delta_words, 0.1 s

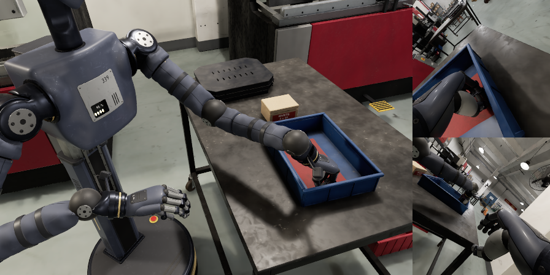R -125 621 497, 57 82 8, 80 -57 17, 36, tips 15 21 125, 21 72 125, 4 72 125, -12 73 121, -27 75 109. L 313 744 659, 0 100 0, -98 0 -19, 3, tips 15 -38 124, 21 -55 125, 4 -56 125, -12 -56 122, -28 -58 109. Camera 1616, -5 61 79, 100 8 0

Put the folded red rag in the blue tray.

R right 0 open 1t500500499i500500500m500501500l500500500 L left 1 up 7 tipaway 0 open 11t500509500i500491500m500491500r500492500l500492500
